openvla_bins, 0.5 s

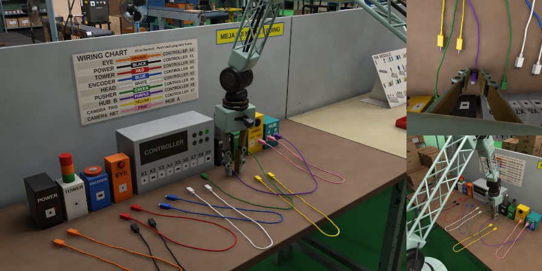R 110 117 1481, 0 91 41, -89 19 -41, 27. Base. Camera 1540, -2 -93 -37

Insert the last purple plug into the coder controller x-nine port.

128 129 128 129 128 129 0 128 128 128
